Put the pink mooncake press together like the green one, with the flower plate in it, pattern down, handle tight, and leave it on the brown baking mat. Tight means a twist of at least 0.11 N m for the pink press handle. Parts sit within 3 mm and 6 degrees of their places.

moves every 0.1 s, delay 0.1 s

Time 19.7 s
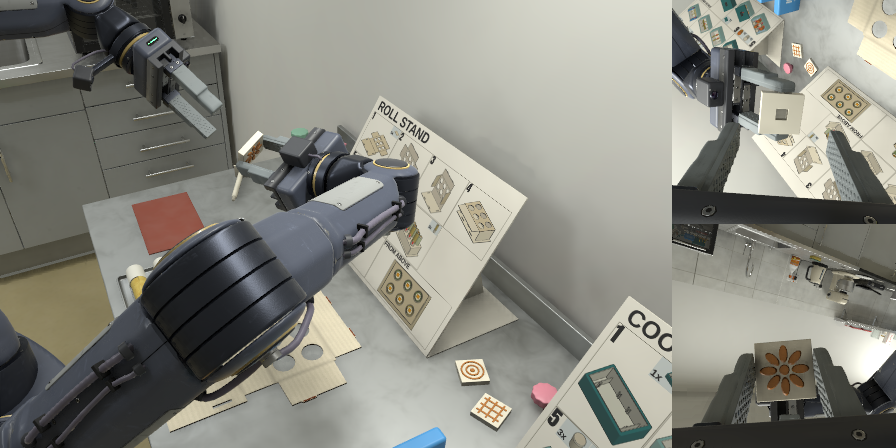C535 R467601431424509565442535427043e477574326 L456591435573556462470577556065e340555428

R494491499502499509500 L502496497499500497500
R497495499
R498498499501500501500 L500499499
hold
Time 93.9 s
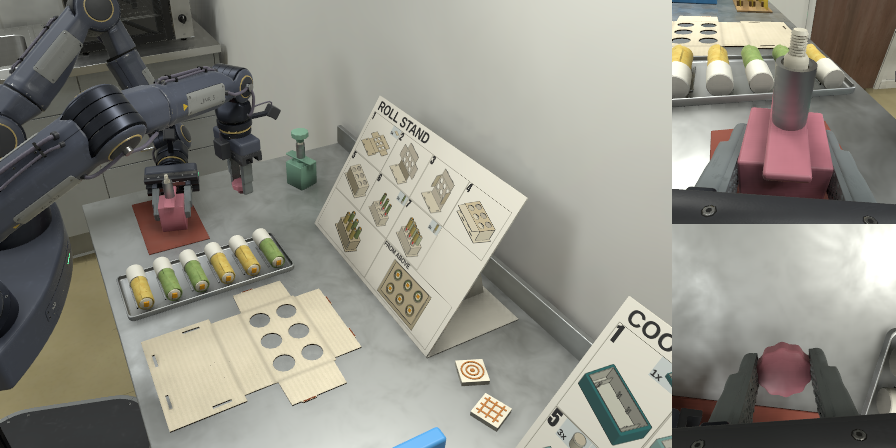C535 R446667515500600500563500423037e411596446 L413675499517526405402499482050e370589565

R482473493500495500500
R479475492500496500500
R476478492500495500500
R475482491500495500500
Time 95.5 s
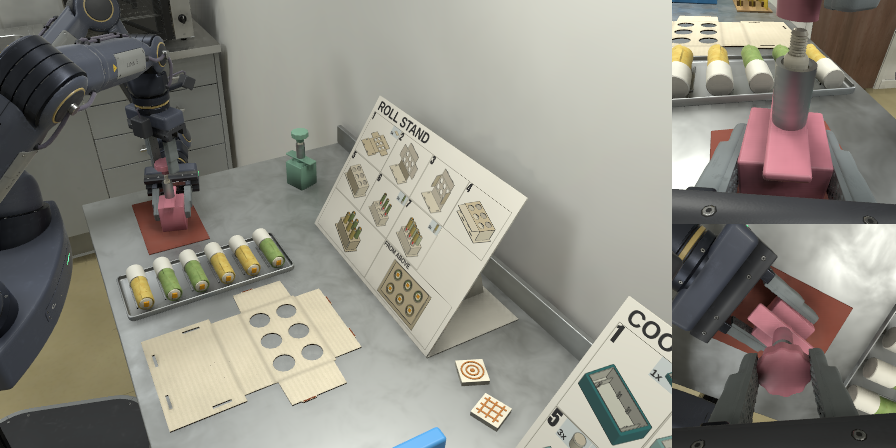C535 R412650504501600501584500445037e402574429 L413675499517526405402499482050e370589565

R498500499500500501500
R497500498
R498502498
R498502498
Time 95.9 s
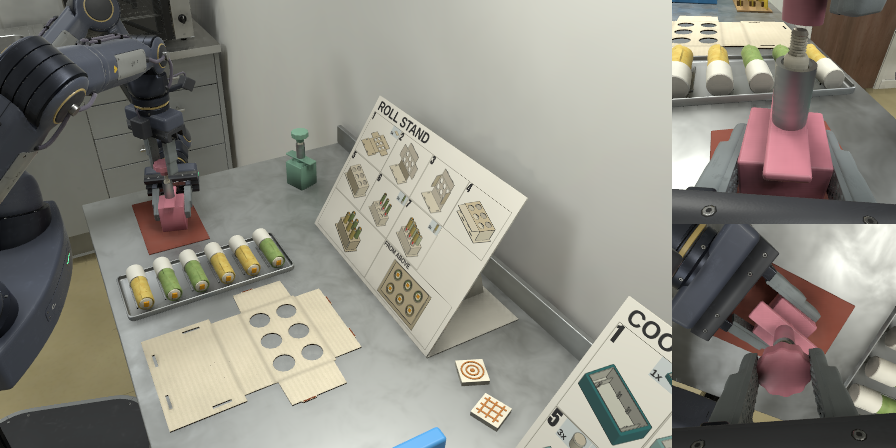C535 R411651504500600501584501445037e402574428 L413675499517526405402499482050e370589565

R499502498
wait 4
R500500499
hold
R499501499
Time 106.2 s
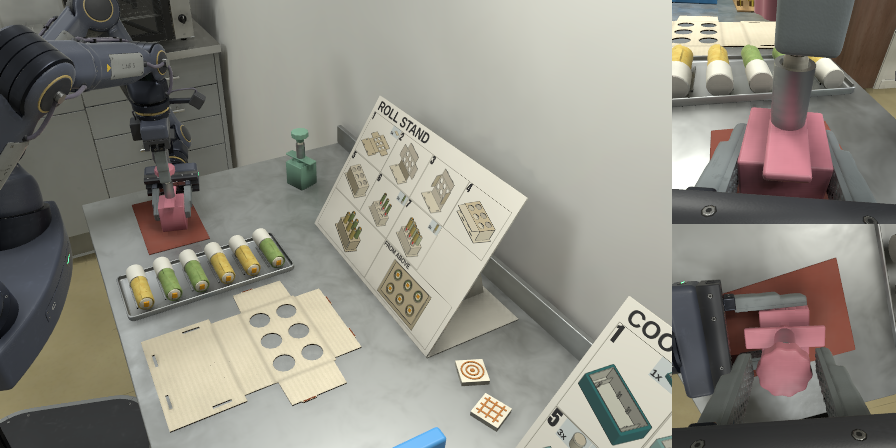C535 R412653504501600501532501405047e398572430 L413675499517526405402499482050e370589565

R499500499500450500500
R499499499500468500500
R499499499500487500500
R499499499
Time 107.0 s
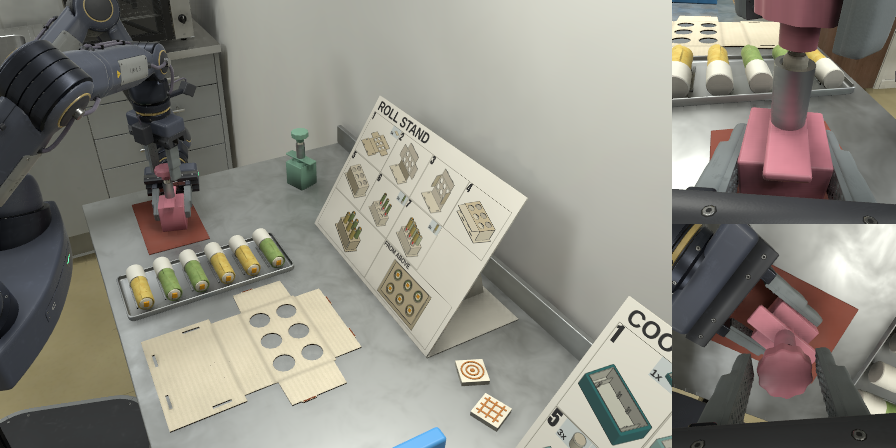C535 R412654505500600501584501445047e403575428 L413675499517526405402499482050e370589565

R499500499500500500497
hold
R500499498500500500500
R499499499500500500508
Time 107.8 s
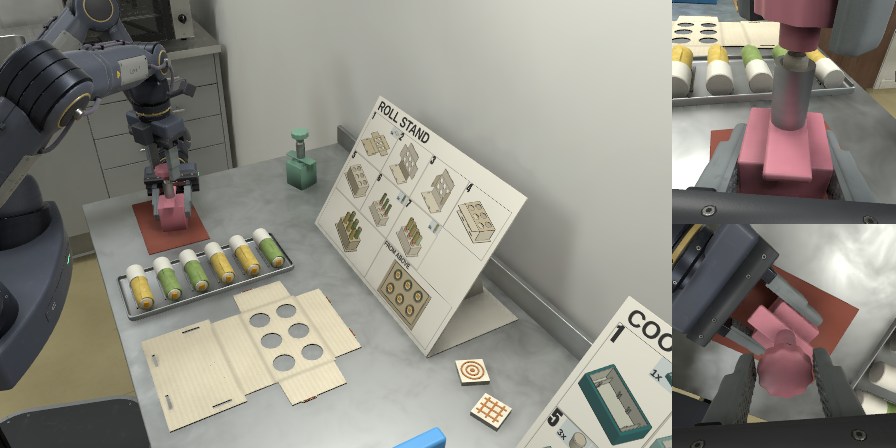C535 R412654504500600501584501445043e403575428 L413675499517526405402499482050e370589565

hold
R499499499500500500497
hold
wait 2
R499499498500521500500
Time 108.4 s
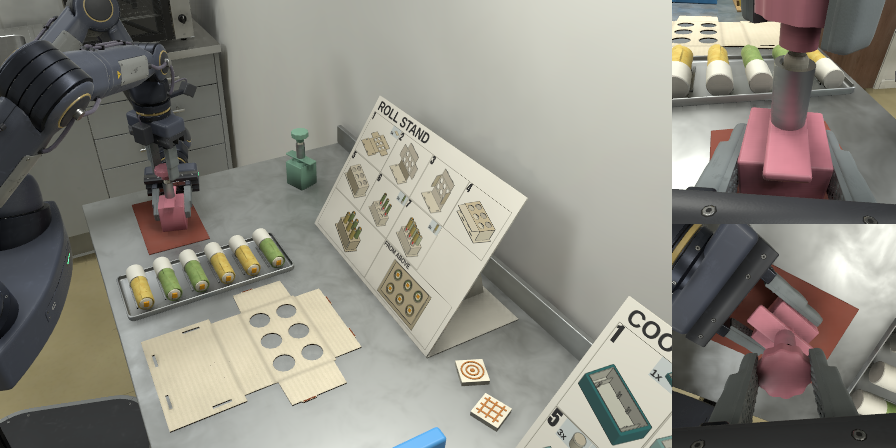C535 R412654504499600501584501445037e403576429 L413675499517526405402499482050e370589565

R500499498500542500500
R499499499500553500500
R500499499500553500500
R499499499500553499500
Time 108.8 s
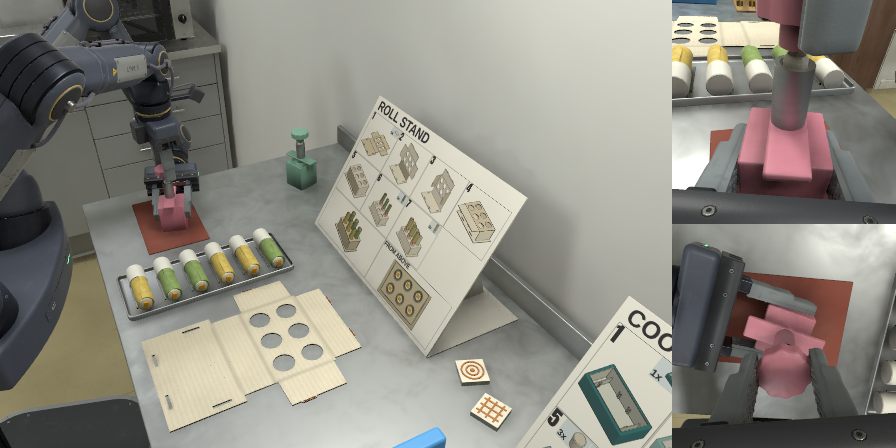C535 R412654504500600501550501413037e400573430 L413675499517526405402499482050e370589565

R499499499500553499500
R499499499500553500500
R499499499500554500500
R499499499500552500500
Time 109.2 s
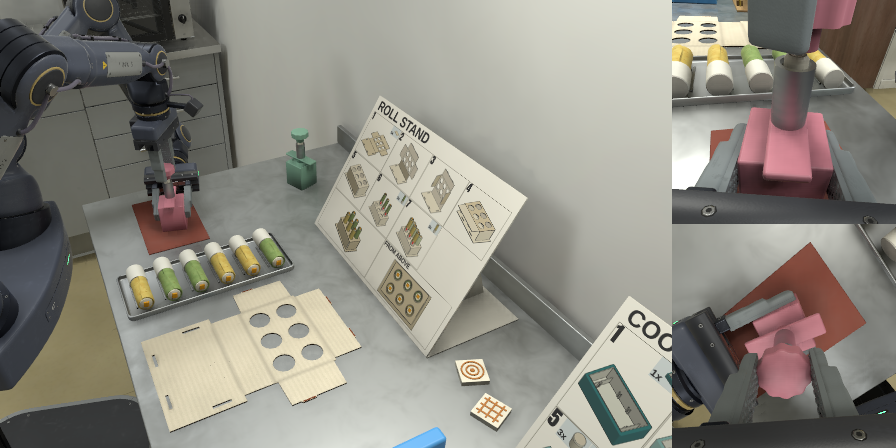C535 R412654505501600500476501403037e394569432 L413675499517526405402499482050e370589565

R499499499500552500500
R499499499500553500500
R499499499500553499500
R499500499500552499500
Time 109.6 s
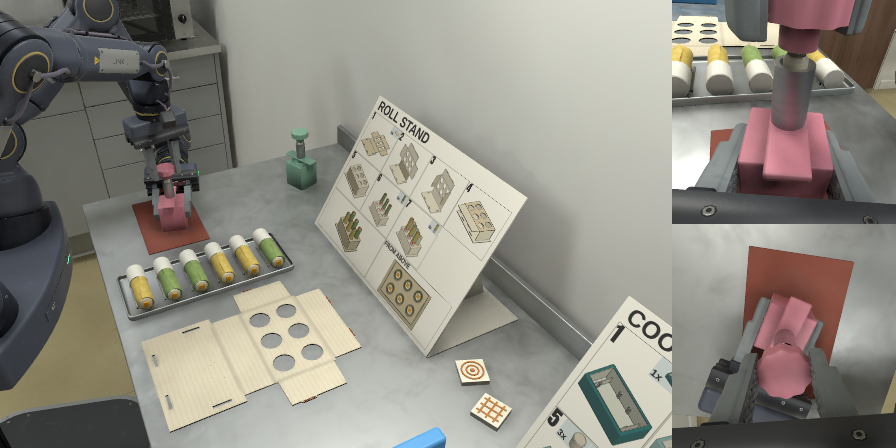C535 R412654505501600499416500446037e389567435 L413675499517526405402499482050e370589565

R500500499500553500500
R500499498501553500500
R500499498500553500500e484496509
R499499498500553500500
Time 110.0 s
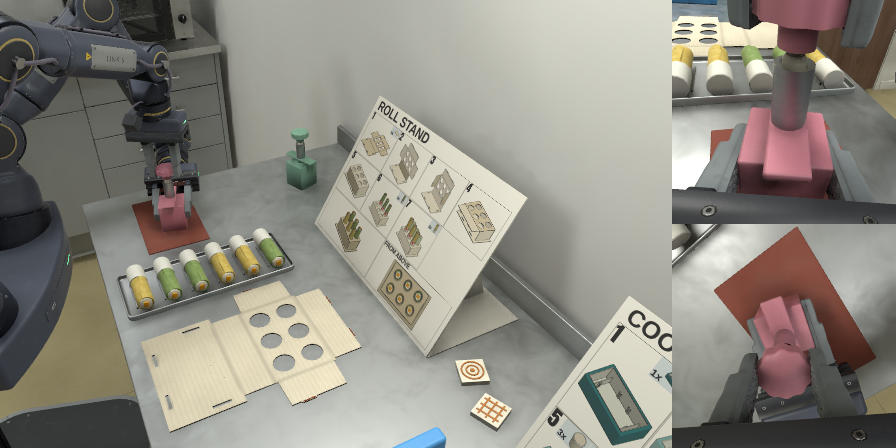C535 R412654505501600499401501517037e384565438 L413675499517526405402499482050e370589565

R498499499500553500500
R498499499500553499500
R499500499500553499500
R499500499500553500500
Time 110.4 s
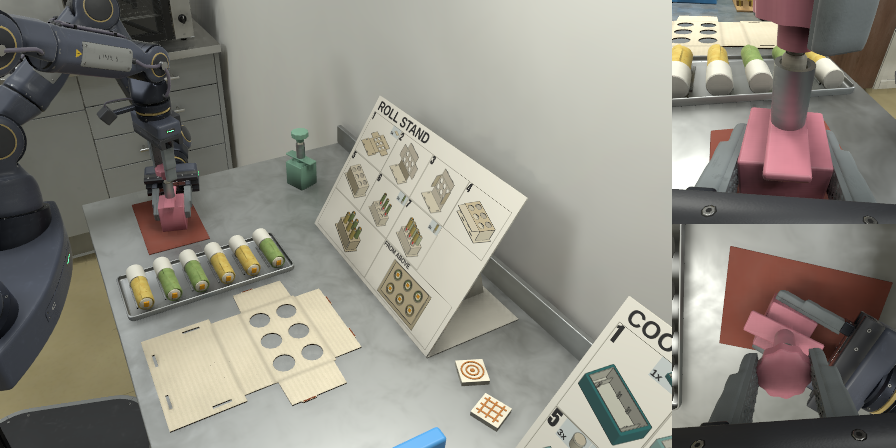C535 R412654504500600499440501580037e377563442 L413675499517526405402499482050e370589565

R500499498500552500500
R500499498500552500500
R499499499500553500500
R499499499500553500500
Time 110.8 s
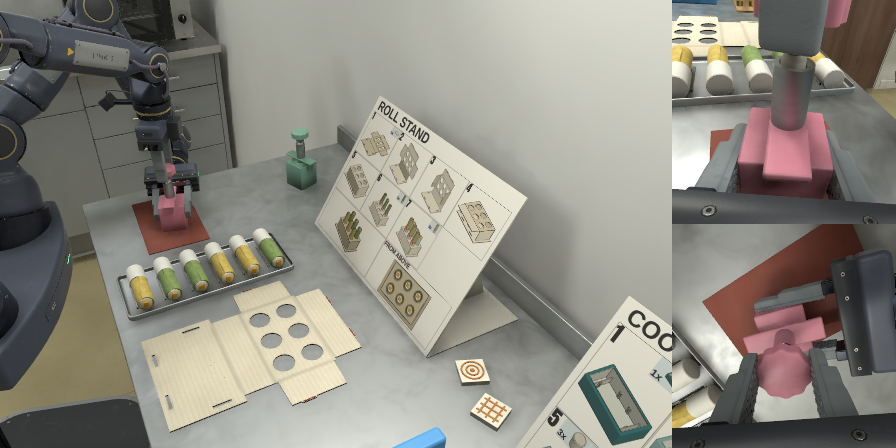C535 R412654504499600499510501599037e372563445 L413675499517526405402499482050e370589565

R499499499500552500500
R500499499500554500500
R500499499500553499500
R499499499500552499500
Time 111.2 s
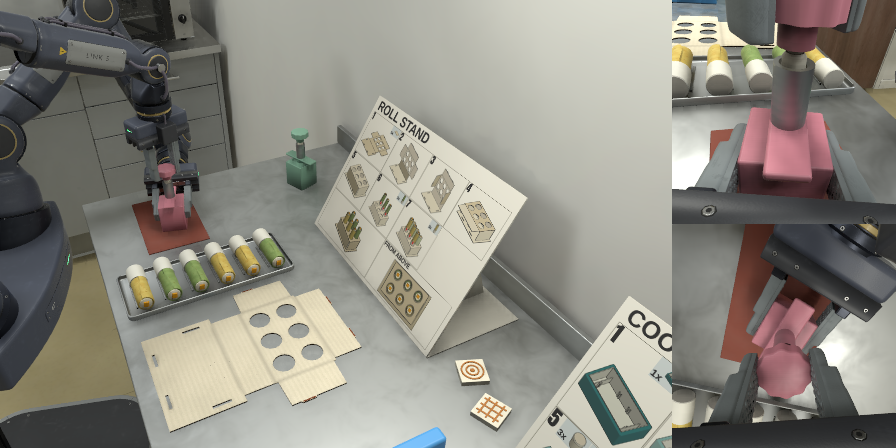C535 R412654504498600500576502565037e366563449 L413675499517526405402499482050e370589565

R499500499500550499500
R499500499500531500500
R500500499500512500500
R500499498
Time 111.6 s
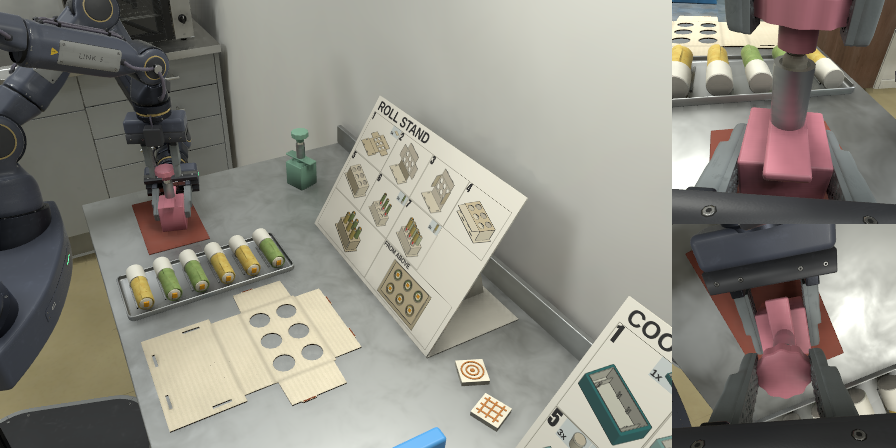C535 R412654504499600501600501509037e360565453 L413675499517526405402499482050e370589565

hold
hold
R499499499
R499499499500500500510
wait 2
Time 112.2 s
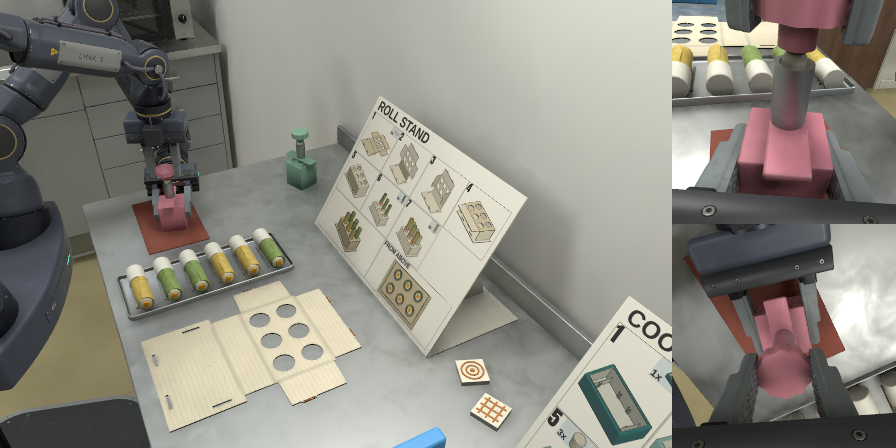C535 R412654504499600501600501505037e360565453 L413675499517526405402499482050e370589565

hold
hold
hold
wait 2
R499499499500479500500
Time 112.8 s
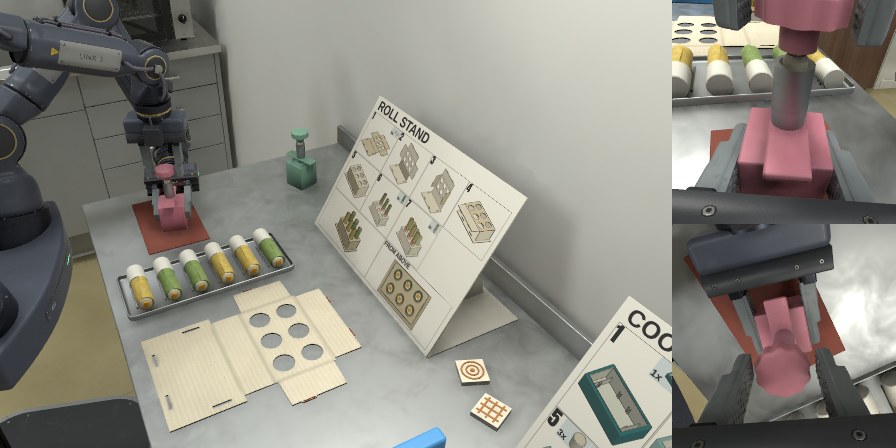C535 R412654504499600501600501505047e360565453 L413675499517526405402499482050e370589565

R499499499500458500500
R499499499501447500500e513497491
R499499499501447500500
R499499499500447500500
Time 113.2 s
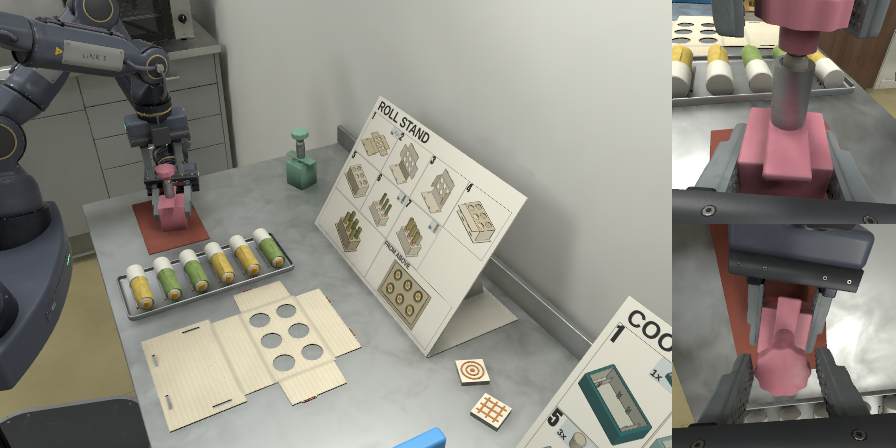C535 R412654504498600500587501549047e364564451 L413675499517526405402499482050e370589565

R500499499500447500500
R499500499500448500500
R499500499500447500500
R499500498500448500500
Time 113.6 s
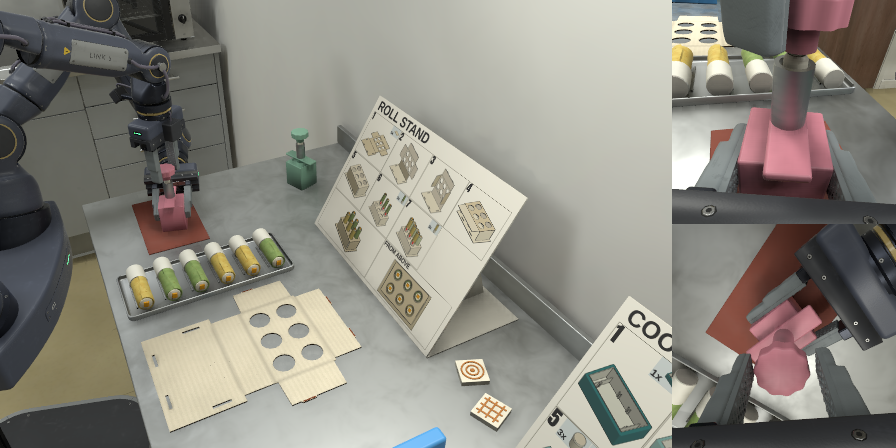C535 R412654504499600499529501596047e370563447 L413675499517526405402499482050e370589565

R499499498500447500500
R499499498500448500500
R499500498500447500500
R499500498500448500500
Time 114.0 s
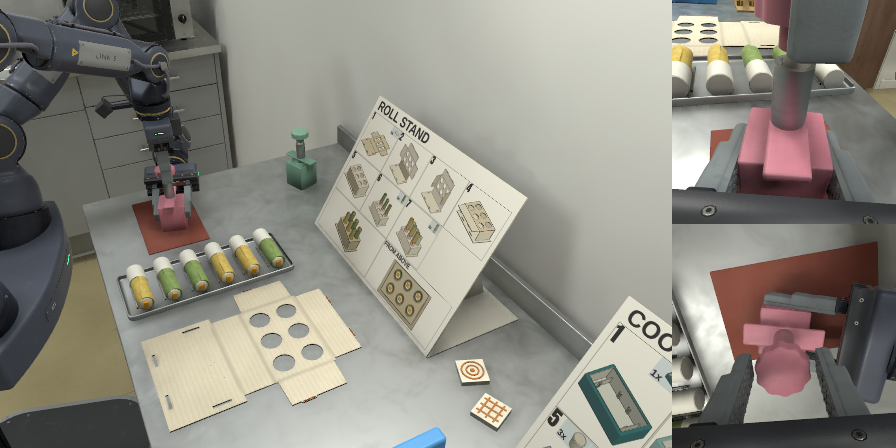C535 R412654504499600498464501593047e376563443 L413675499517526405402499482050e370589565

R499499499500447500500
R499499499500447500500
R500499499501447500500
R500499499500448500500
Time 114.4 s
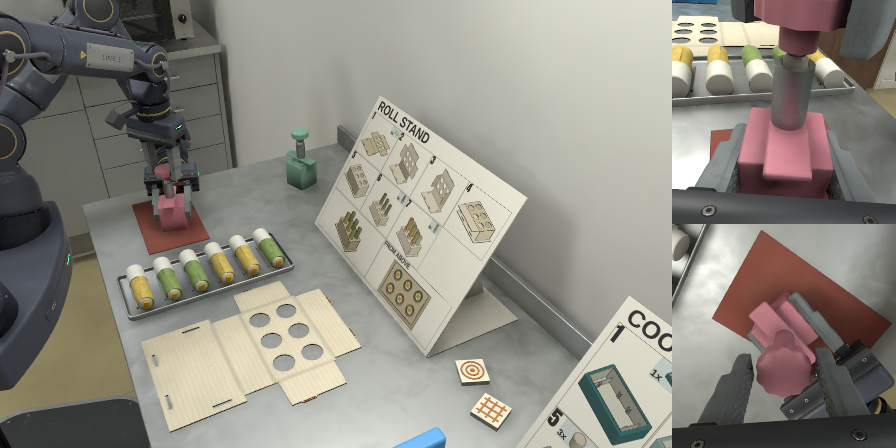C535 R412654504501600498406501535047e382564439 L413675499517526405402499482050e370589565

R500499499500448500500
R499500499500447500500
R498500498500447500500
R498499499500448500500
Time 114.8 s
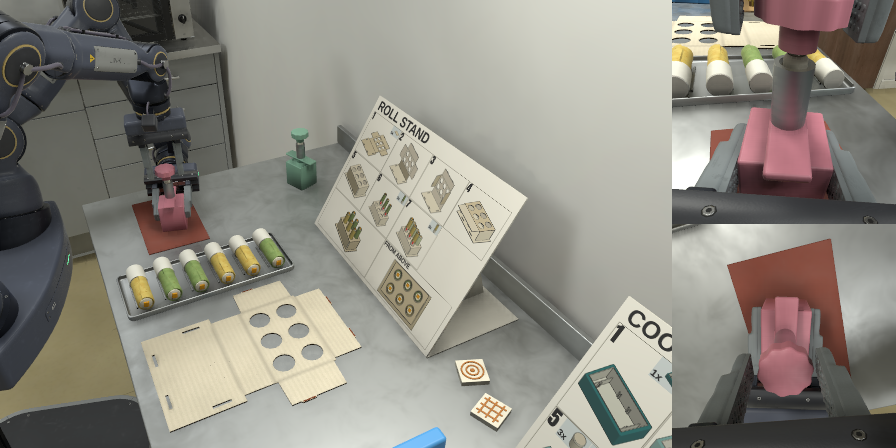C535 R412654505501600499408501462047e388566435 L413675499517526405402499482050e370589565

R498499499500448500500
R499499499500447500500
R499500499500446500500
R499500499500448500500
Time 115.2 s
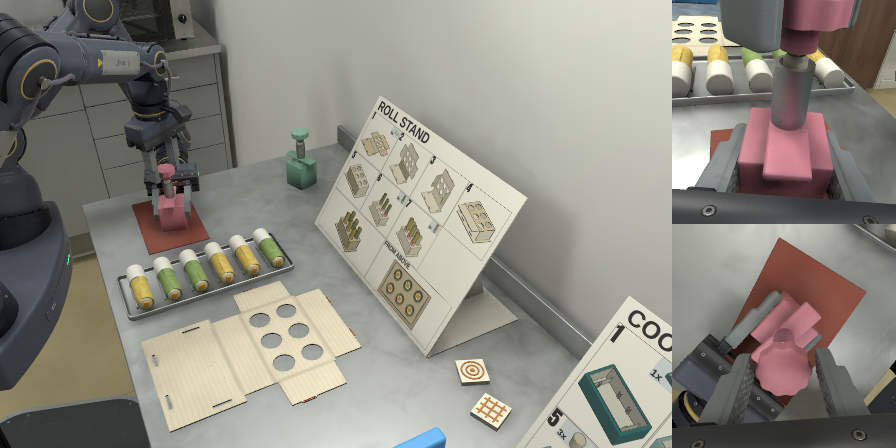C535 R411654504502600500459501409047e393569432 L413675499517526405402499482050e370589565

R499499499500448500500
R499499499500447500500
R499499499500447500500
R499500498500447500500
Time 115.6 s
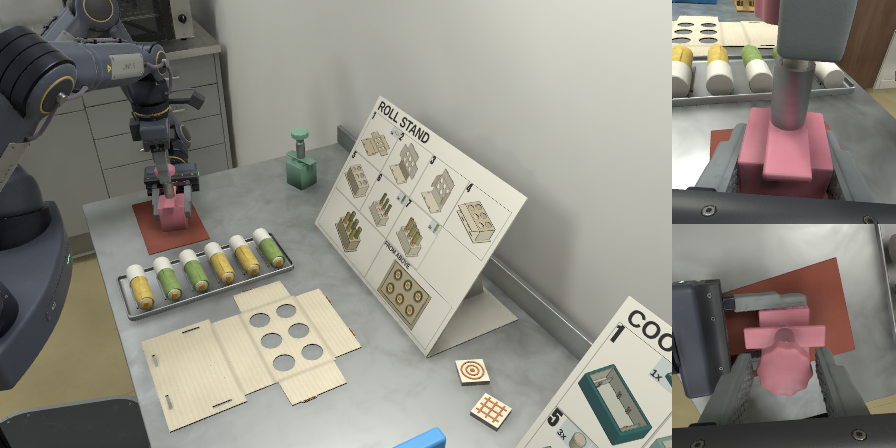C535 R411654504501600501532501405047e399572430 L413675499517526405402499482050e370589565

R499500498500451500500
R499500499500469500500
R499500499500488500500
hold
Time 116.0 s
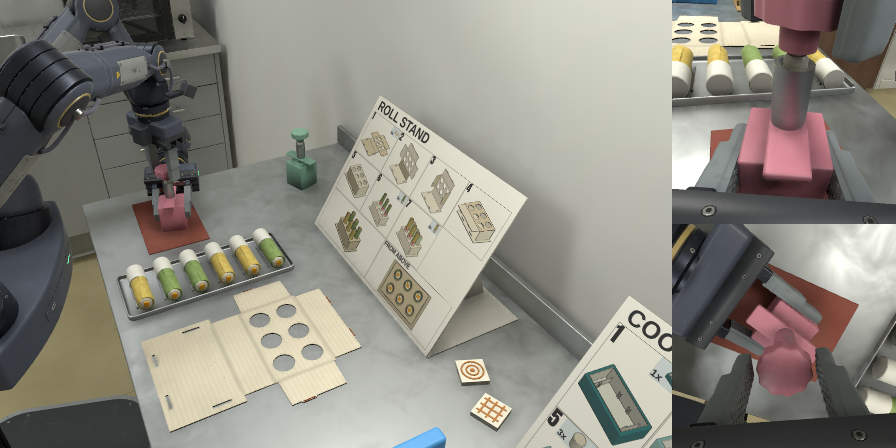C535 R411654504500600501582501443047e403576428 L413675499517526405402499482050e370589565

hold
R499499499501500500497
R499499499500500500508
hold
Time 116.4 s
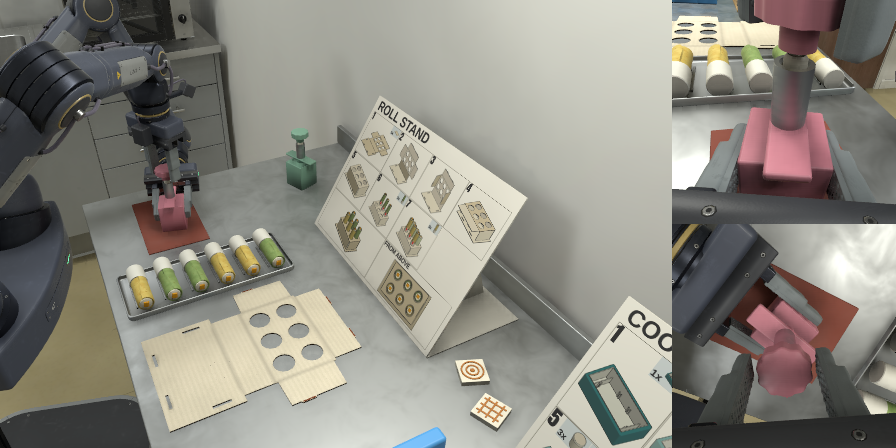C535 R411654504500600501584501445047e403576428 L413675499517526405402499482050e370589565

hold
R500499499501500500497
hold
hold
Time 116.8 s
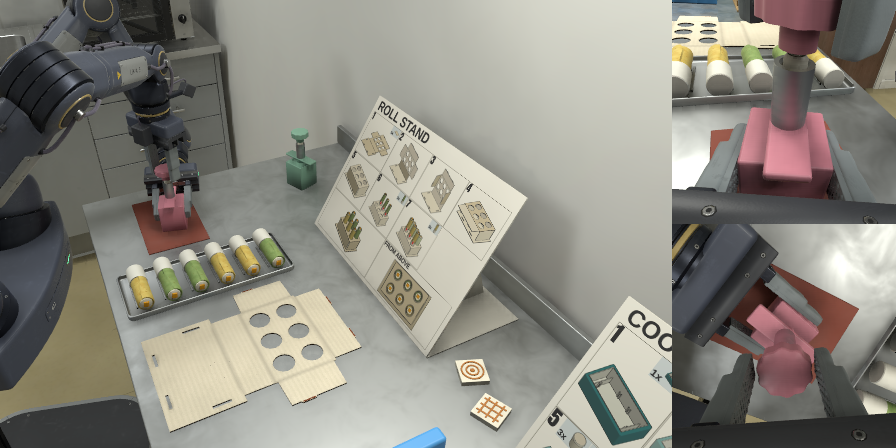C535 R412654504500600502584501445045e403576428 L413675499517526405402499482050e370589565

R499499499500500500496
R499499499500500500508
R499500499500500500497
hold
hold
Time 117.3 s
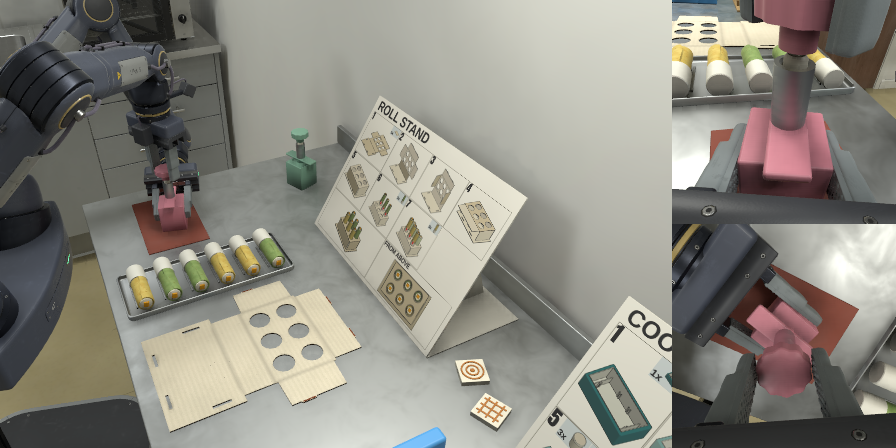C535 R412654504500600502584501445041e404576428 L413675499517526405402499482050e370589565

R499499498
hold
R499499499500500500497
R499499499
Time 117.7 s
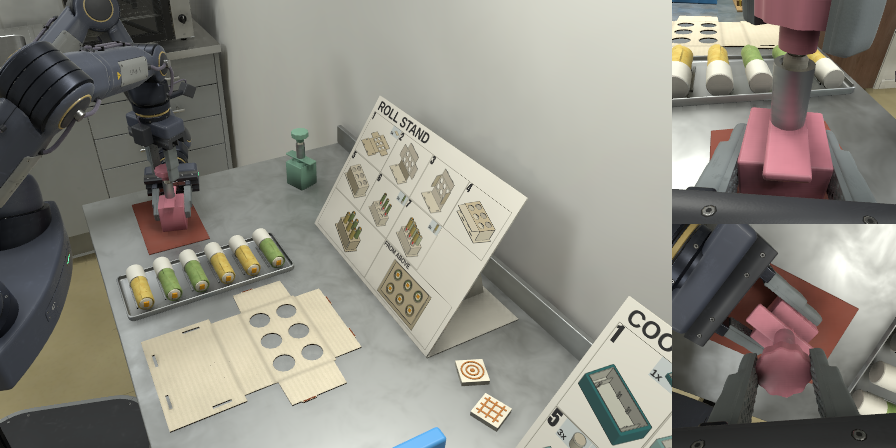C535 R411654504500600501583501445038e404576428 L413675499517526405402499482050e370589565

hold
hold
R499499499500522500500
R499499499500545500500
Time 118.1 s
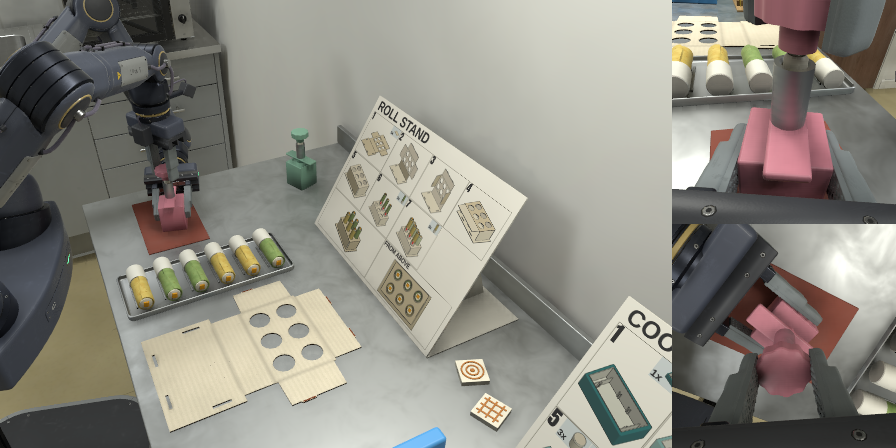C535 R411654504500600501582501443037e404576428 L413675499517526405402499482050e370589565

R499500499500555500500
R499500499500556500500
R500500499500557500500
R500500499500557500500
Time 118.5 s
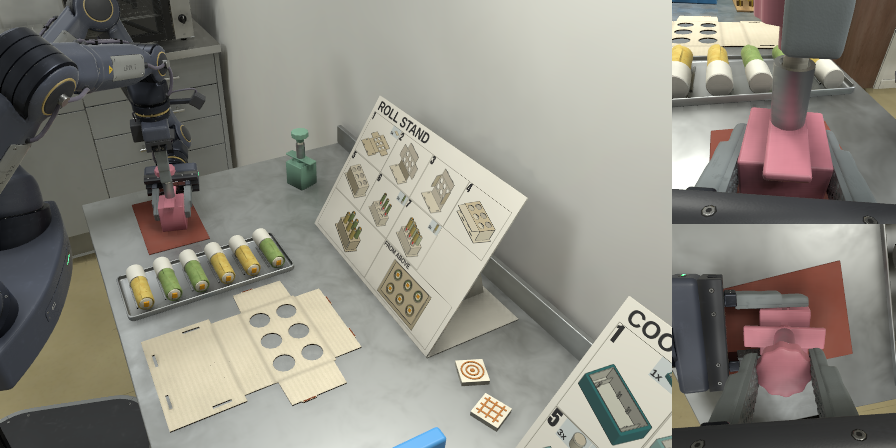C535 R411654504500600501519501402037e399572430 L413675499517526405402499482050e370589565

R500500498500556500500
R499500498500556499500e483491508
R499500498500557499500
R499500498500556500500
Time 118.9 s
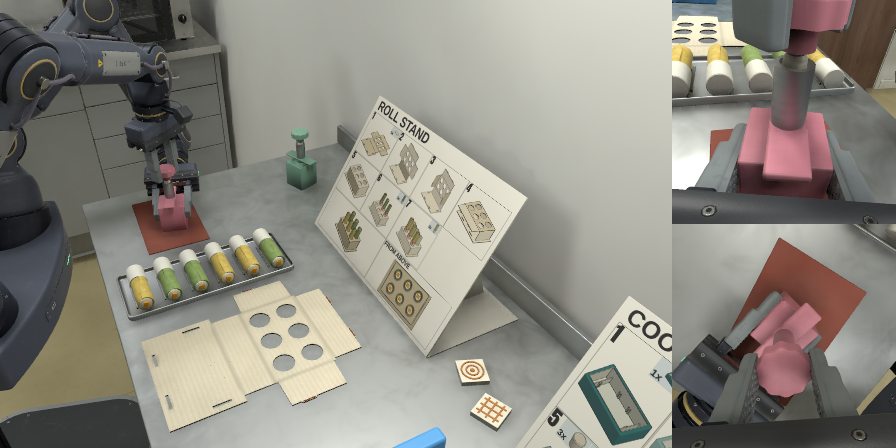C535 R411654504502600500443501418037e392568433 L413675499517526405402499482050e370589565

R500500498500557500500
R500500498500556500500
R499499499500557500500
R499499499500555500500
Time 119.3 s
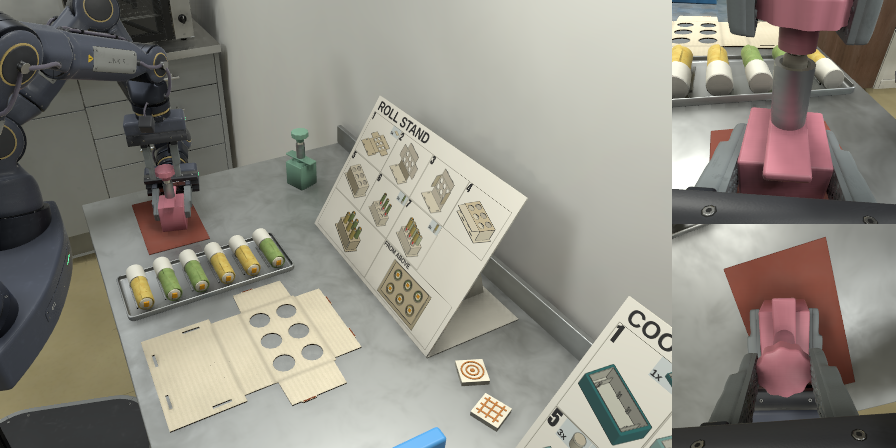C535 R412654504501600499401501485037e386566436 L413675499517526405402499482050e370589565

R499500499500555500500
R499500499500556500500
R499500499500558500500
R499500499500553500500
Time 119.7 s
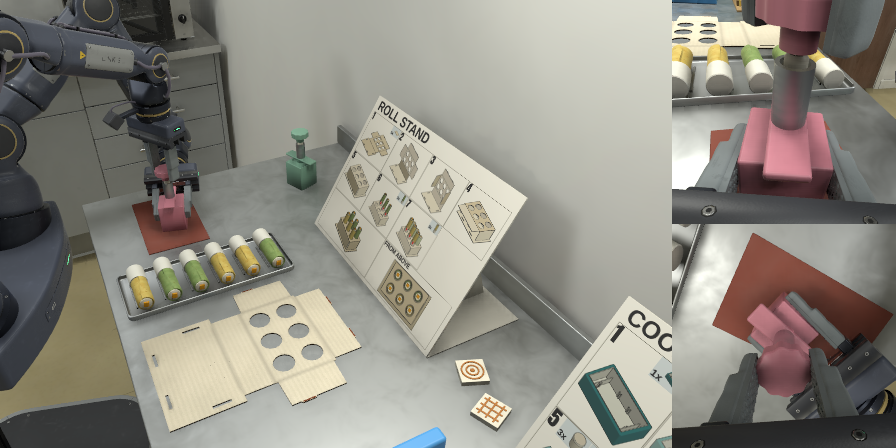C535 R412654504500600499420501560037e381564439 L413675499517526405402499482050e370589565

R499500499500534500500
hold
hold
hold
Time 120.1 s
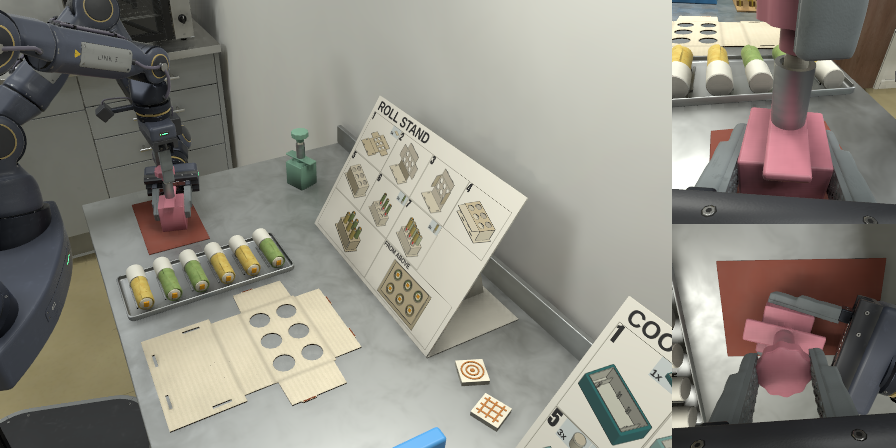C535 R412654504499600499451501587037e377563442 L413675499517526405402499482050e370589565

R499500498500519500500
R499500498500538500500
R499500499500547500500e484499511
R499499499499548500500
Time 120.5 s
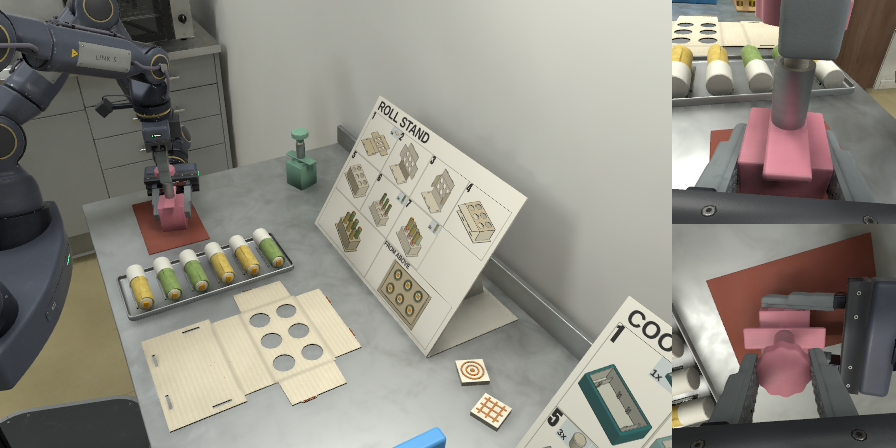C535 R412654504499600499482501598037e375563443 L413675499517526405402499482050e370589565

R499499499499548500500
R499500499500544499500
R499500499500530499500
hold
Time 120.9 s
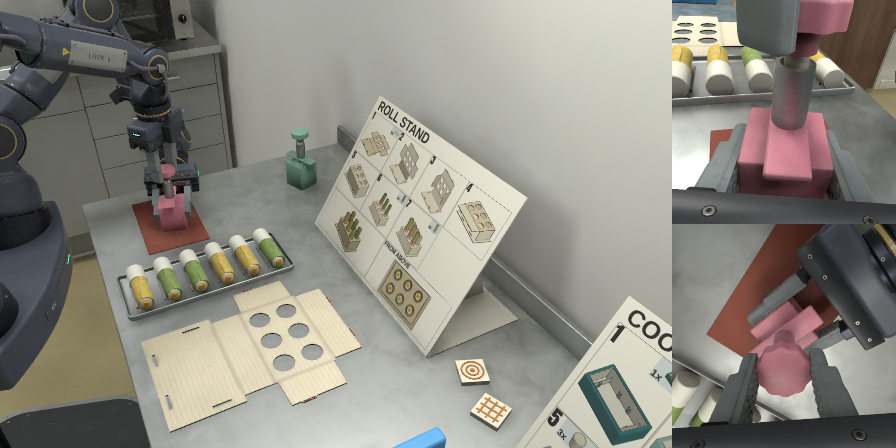C535 R412654504499600500545501589037e369563447 L413675499517526405402499482050e370589565

R499500499500502500500
hold
hold
R499500498500518500500
R499500499500537500500
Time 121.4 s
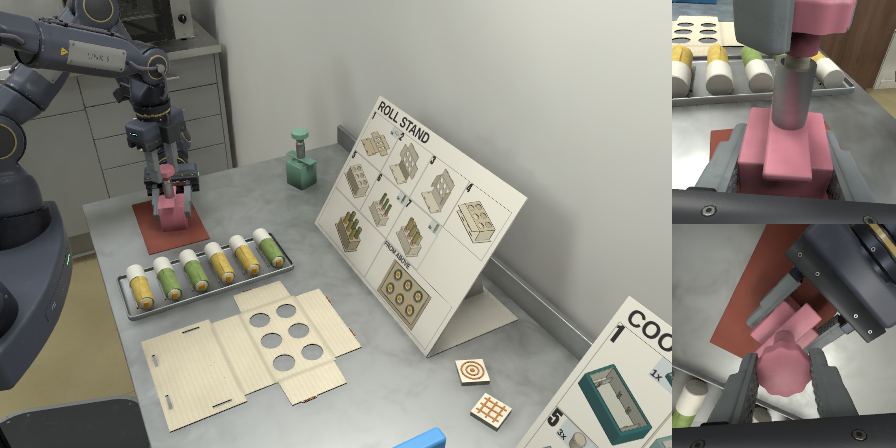C535 R412654504499600499551501586037e368563448 L413675499517526405402499482050e370589565

R499500499500546500500
R499499499500548500500
R500499499500547500500
R500499499500544500500
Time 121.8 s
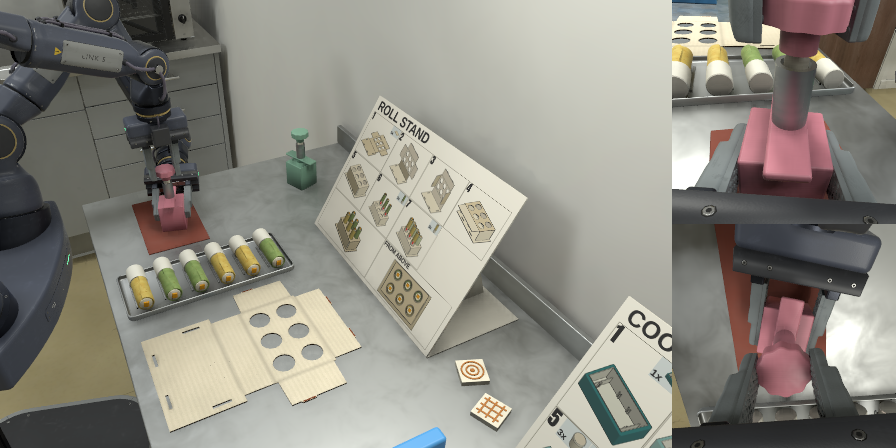C535 R412654504499600500593501538037e363564451 L413675499517526405402499482050e370589565

R500499499500529500500
hold
hold
hold
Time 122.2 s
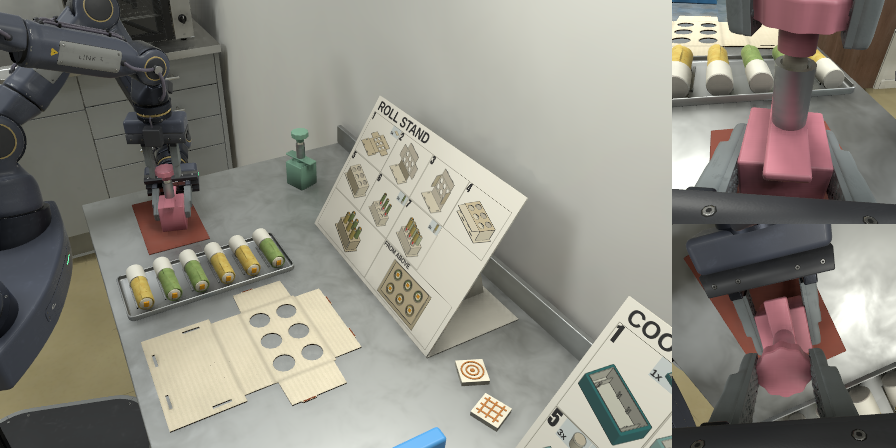C535 R412654504498600501600502505037e360565454 L413675499517526405402499482050e370589565

R499499499500500500510
hold
hold
hold
hold
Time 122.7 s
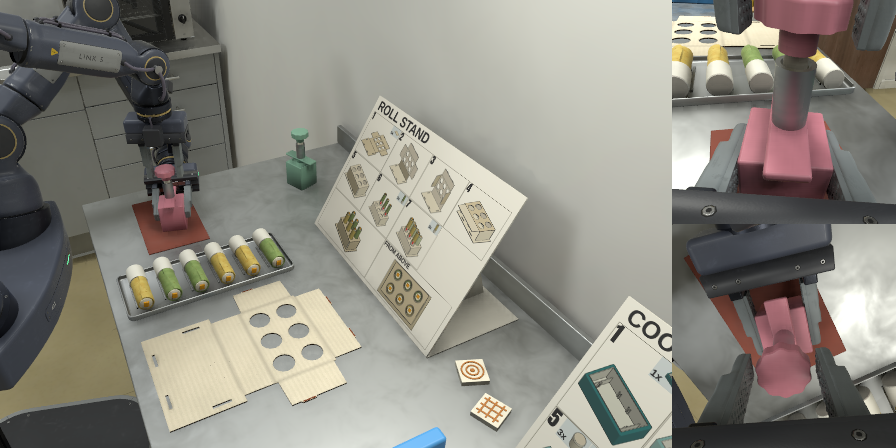C535 R412654504498600501600502505047e360565454 L413675499517526405402499482050e370589565

hold
R499500499500479499500
R499500499500458500500
R499500499501448500500
R500499498501448500500
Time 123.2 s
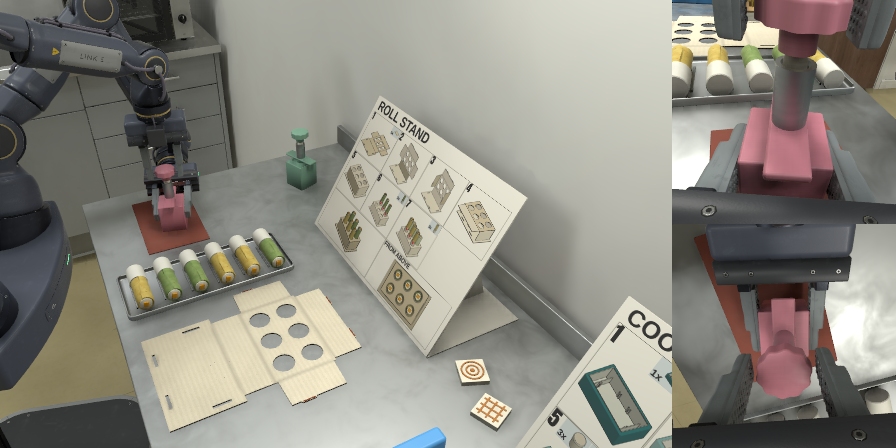C535 R412655504499600500594501533047e362564452 L413675499517526405402499482050e370589565

R499499498500448500500
R499499499500447500500
R499499499500447500500
R499499499500448500500
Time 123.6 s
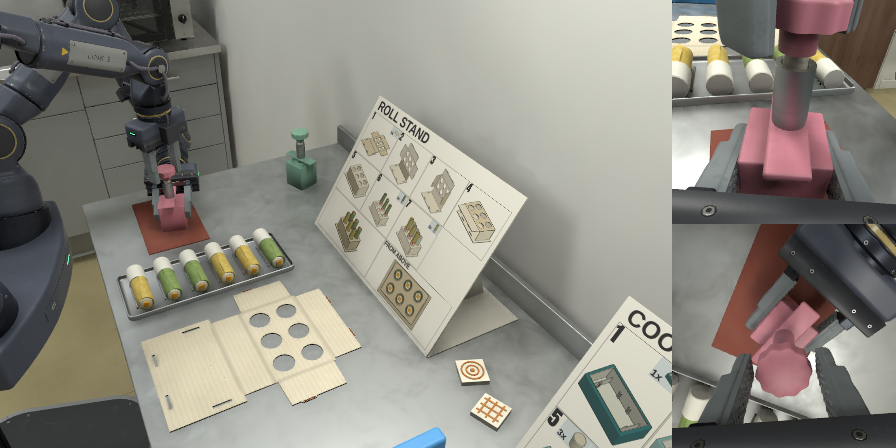C535 R412654504499600499547501588047e369563447 L413675499517526405402499482050e370589565

R499499499500448500500
R499499499500448500500
R499499498500447500500
R499499499500447500500
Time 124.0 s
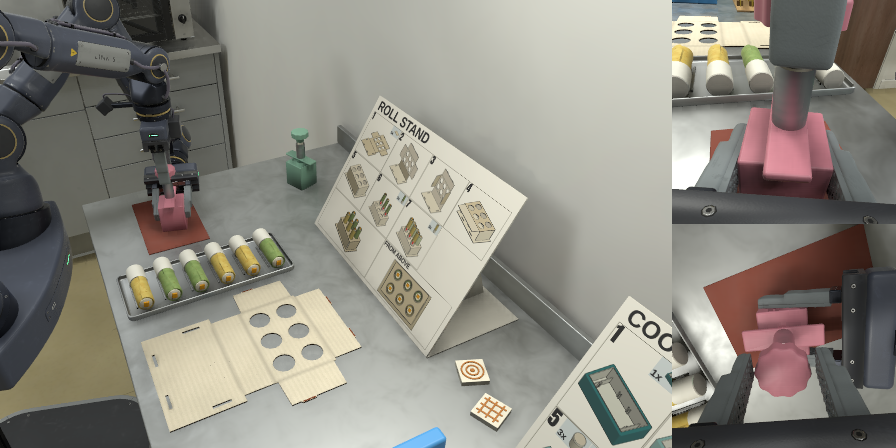C535 R412654504499600499474501597047e375563443 L413675499517526405402499482050e370589565

R499499499500447500500
R499499499500447500500
R499499499500448500500e511503494
R499499499500448500500
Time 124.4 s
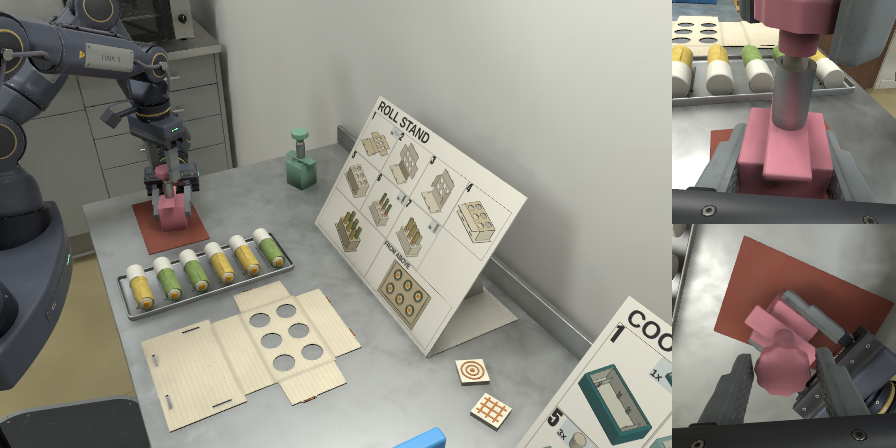C535 R412654505501600498415501552047e381564440 L413675499517526405402499482050e370589565

R498499499500448500500
R499499499500448500500
R500499499500446500500
R500500498500447500500
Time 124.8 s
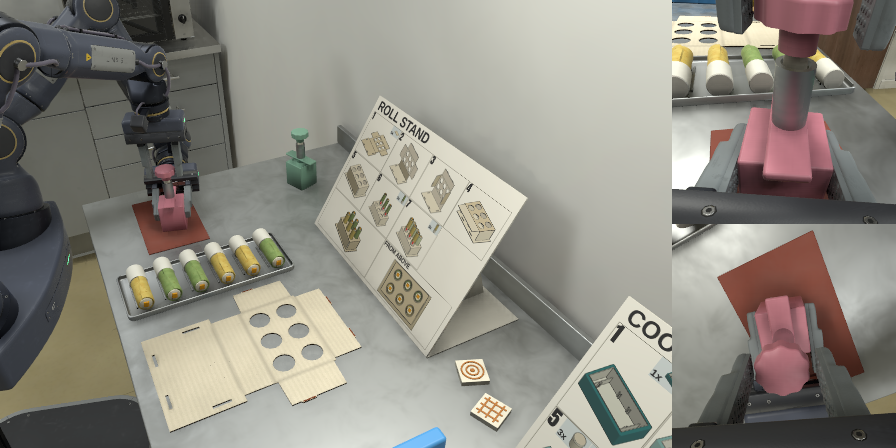C535 R411654505501600499402501480047e386565436 L413675499517526405402499482050e370589565

R499500498500448500500
R499500499500448500500
R499500499500447500500
R499500499500448500500
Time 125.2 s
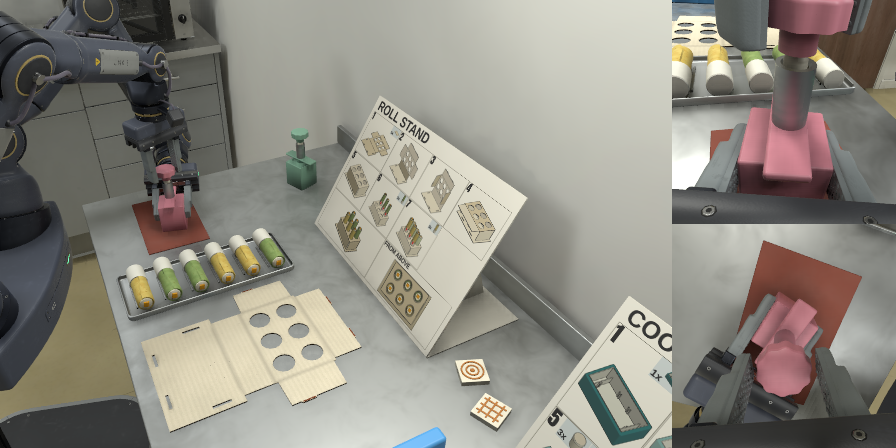C535 R411654505502600500443501418047e392568433 L413675499517526405402499482050e370589565

R499500499500448500500
R499500499500448500500
R499499499500448500500
R499499499500447500500
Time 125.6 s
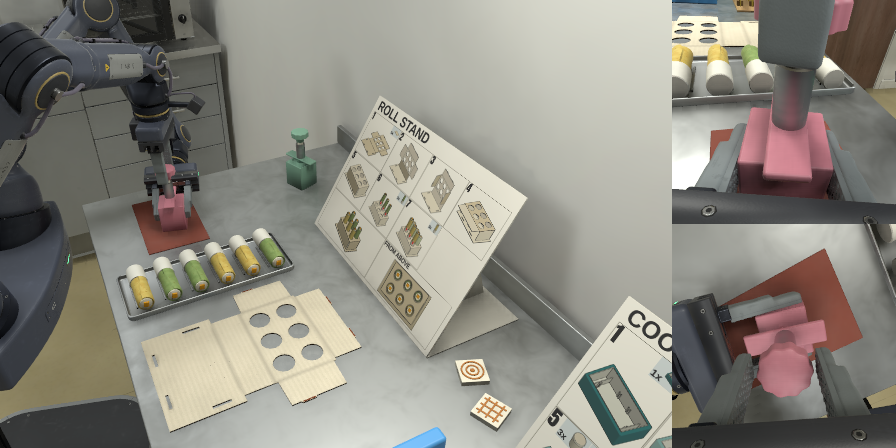C535 R411654505501600501513501401047e397571431 L413675499517526405402499482050e370589565

R499499499500447500500
R499499499500451500500
R499499499500469500500
R499499499500488501500
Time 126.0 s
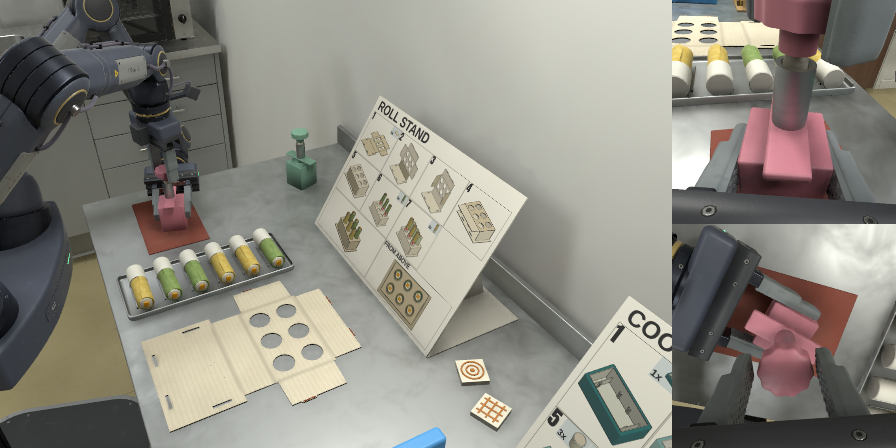C535 R411654504500600501577500436047e403575429 L413675499517526405402499482050e370589565

hold
R499499499501500500500
hold
hold
